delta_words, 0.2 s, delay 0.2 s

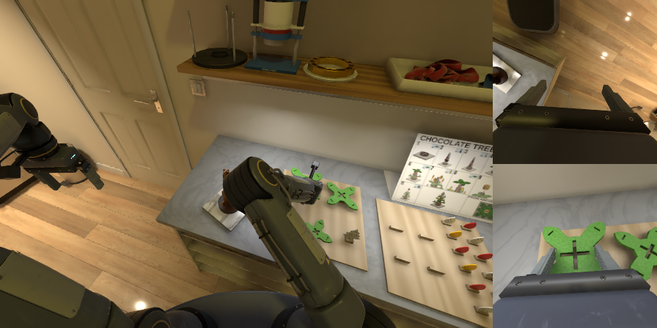R 262 654 541, 25 64 73, 94 0 -33, 77. L -472 420 334, 0 100 0, -100 0 -3, 110. Base. Camera 1585, 0 71 70, 100 0 0

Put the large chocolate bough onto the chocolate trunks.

R left 8 up 17 near 7 ccw 3 close 5 L right 0 B500500500
